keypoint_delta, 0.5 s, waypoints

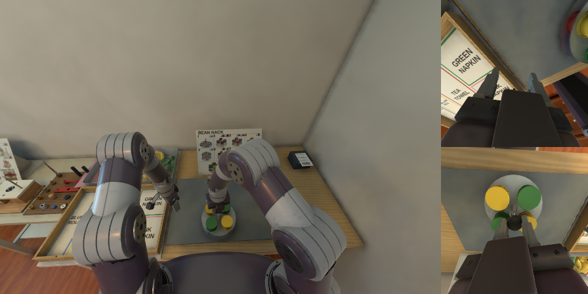R -11 712 326, 0 100 0, -96 0 -27, 31. L -236 732 362, 0 100 0, 74 0 -67, 64. Base. Camera 864, 0 69 72, 100 0 0

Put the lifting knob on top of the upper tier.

R502516497490500498508501503 L500500499500500502500500502 B500500500
